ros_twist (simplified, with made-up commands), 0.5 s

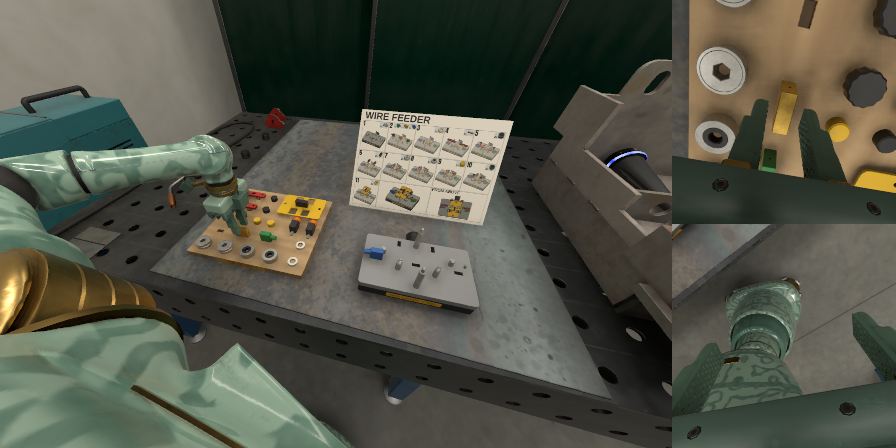R 334 -195 333, 0 0 -100, 0 -100 0, 110. L 355 518 60, 0 1 -100, 93 37 0, 28. Base. Head 35 44. Camera 146 47 495, 59 41 -70, 57 -82 0

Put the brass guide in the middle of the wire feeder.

right_twist: {linear: {x: 0.000, y: 0.000, z: 0.000}, angular: {x: 0.00, y: 0.00, z: 0.00}}
right_gripper: {position: 0.110}
left_twist: {linear: {x: -0.001, y: 0.001, z: -0.026}, angular: {x: 0.00, y: 0.00, z: 0.01}}
left_gripper: {position: 0.028}
cmd_vel: {linear: {x: 0.000, y: 0.000}, angular: {z: 0.000}}
head: {pan: 0.00, tilt: 0.00}
